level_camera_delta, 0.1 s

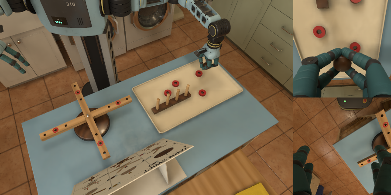R -527 582 526, 0 100 0, 100 0 -6, 112, tips 19 -66 131, 19 66 131, -19 66 131, -19 -66 131. L 299 756 692, 1 100 0, -41 0 91, 0, tips 20 5 129, 19 -7 130, -19 -10 130, -19 11 131. Base. Camera 1689, 0 83 55, 100 -1 0

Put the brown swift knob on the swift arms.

R500500500500500500500 L447487481500491501500t499491496i500517491m500517492r500482491 B500500500
